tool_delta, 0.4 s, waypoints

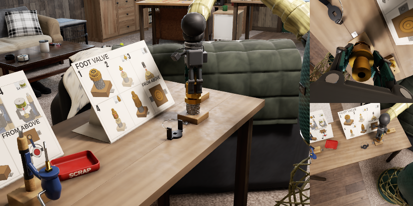R 130 449 1292, 0 100 1, -9 -1 100, 55. Base. Camera 1382, -1 37 93, 100 3 0

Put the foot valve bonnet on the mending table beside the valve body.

R499500500501501400490 B500500500
